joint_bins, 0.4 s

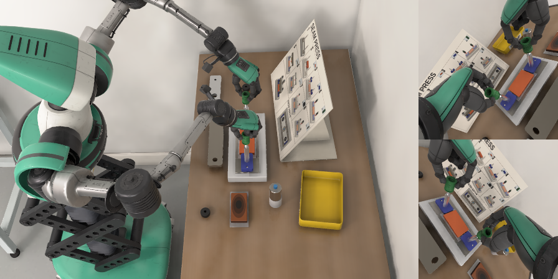R joints 116 24 -100 90 -102 59 -132, 584 32 984, 1 1 -100, 91 42 1, 17, tips 15 29 124, 24 61 126, 6 61 125, -10 42 56, -22 41 51. L joints -35 132 41 100 107 -38 17, 585 201 985, 0 -1 -100, -91 42 0, 17, tips 14 -29 124, 24 -62 126, 6 -60 125, -10 -42 56, -22 -42 51. Torso joints 205. Base. Camera 627 -962 2227, -10 61 -78, 99 5 -9

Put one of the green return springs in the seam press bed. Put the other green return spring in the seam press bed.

122 129 124 131 119 122 133 5 128 128 128 128 128 128 128 128 128 128 128 128 128 128 128 122 129 122 131 119 140 134 6 128 128 128 128 128 128 128 127 129 127 127 128 128 128 128 128 128 128 128
